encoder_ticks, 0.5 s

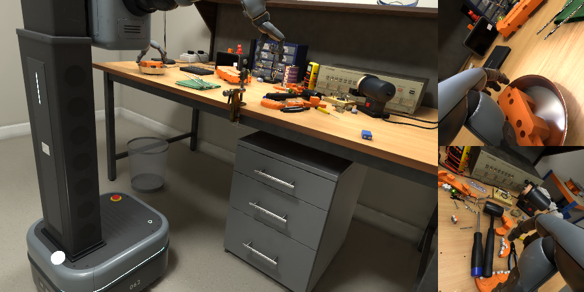R joints 68 90 -63 110 -116 83 -97, 544 -329 924, -1 0 -100, 71 -70 -1, 54, tips 17 -2 124, 28 94 125, 6 44 75, -13 41 67. L joints 39 101 -69 128 40 -28 47, 517 331 809, 8 12 -99, -93 38 -3, 96, tips 17 24 116, 30 -117 117, 6 -118 118, -19 -118 114. Torso joints 555. Camera -538 -928 1044, 74 55 -38, 62 -78 10
2824,3069,1335,3297,724,2998,948,54,17,-2,124,28,94,125,6,44,75,-13,41,67,2497,3201,1258,3502,2505,1726,2583,96,17,24,116,30,-117,117,6,-118,118,-19,-118,114,555

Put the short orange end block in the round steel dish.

2824,3069,1335,3297,724,2998,948,54,17,-2,124,28,94,125,6,43,75,-13,41,67,2571,3259,1302,3565,2671,1666,2502,96,17,30,112,31,-124,112,6,-125,113,-20,-124,110,555
